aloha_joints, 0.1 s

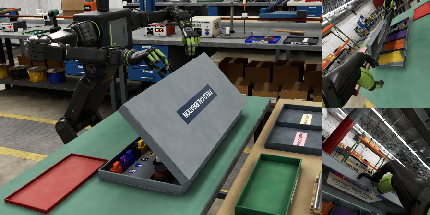R joints 110 87 -122 126 -19 -40 106, 530 -353 300, 79 0 -61, 61 0 79, 0, tips 14 34 124, 23 48 124, 6 50 124, -10 43 56, -22 42 51. L joints 88 73 -85 130 83 -42 11, 417 154 244, 17 -20 -97, -62 74 -26, 50, tips 15 -15 124, 24 -79 125, 6 -80 125, -10 -41 66, -21 -39 59. Torso joints 455. Base. Camera 1188 -1685 679, -43 84 -34, 90 44 -5
[1.534, 1.269, -1.477, 2.271, 1.443, -0.726, 0.196, 0.52, 0.015, -0.015, 0.124, 0.024, -0.079, 0.125, 0.006, -0.080, 0.125, -0.010, -0.041, 0.066, -0.021, -0.039, 0.059, 1.915, 1.522, -2.134, 2.204, -0.330, -0.702, 1.850, 0.00, 0.014, 0.034, 0.124, 0.023, 0.048, 0.124, 0.006, 0.050, 0.124, -0.010, 0.043, 0.056, -0.022, 0.042, 0.051, 0.455, 0.000, 0.000, 0.000]

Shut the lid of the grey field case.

[1.534, 1.272, -1.477, 2.275, 1.441, -0.725, 0.197, 0.52, 0.015, -0.015, 0.124, 0.024, -0.079, 0.125, 0.006, -0.079, 0.125, -0.010, -0.041, 0.066, -0.021, -0.039, 0.058, 1.860, 1.601, -2.158, 2.285, -0.422, -0.727, 1.872, 0.00, 0.016, 0.053, 0.118, 0.021, 0.040, 0.121, 0.006, 0.048, 0.123, -0.010, 0.043, 0.056, -0.021, 0.042, 0.051, 0.456, 0.000, 0.000, 0.000]
